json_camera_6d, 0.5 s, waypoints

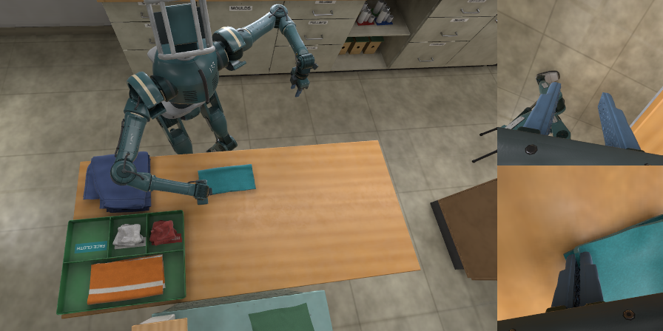R -221 134 1337, -11 13 99, -9 -99 12, 3. L 243 -390 1430, -8 39 92, 35 87 -34, 44. Base. Camera 1323, 8 -38 -92
{"right": {"position": [-0.221, 0.134, 1.337], "rotation": [-0.990, 0.077, -0.121, -0.091, -0.989, 0.120], "gripper": 0.003}, "left": {"position": [0.243, -0.390, 1.430], "rotation": [0.932, -0.298, 0.205, 0.353, 0.873, -0.338], "gripper": 0.044}, "base": [0.000, 0.000, 0.000]}

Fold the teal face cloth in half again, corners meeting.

{"right": {"position": [-0.221, 0.133, 1.336], "rotation": [-0.990, 0.082, -0.111, -0.101, -0.977, 0.187], "gripper": 0.044}, "left": {"position": [0.243, -0.390, 1.430], "rotation": [0.932, -0.298, 0.205, 0.353, 0.873, -0.337], "gripper": 0.044}, "base": [0.000, 0.000, 0.000]}
